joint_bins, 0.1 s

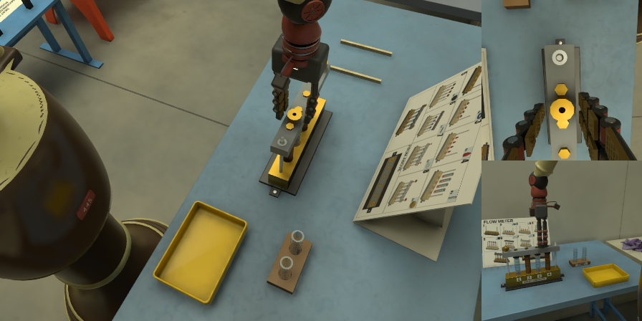R joints -29 29 34 79 0 37 -51, 576 304 1029, 1 0 -100, -99 17 0, 46. Torso joints 422. Camera 648 -201 1668, -20 48 -86, 96 28 -7

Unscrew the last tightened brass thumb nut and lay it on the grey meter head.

128 125 127 130 128 131 128 89 128
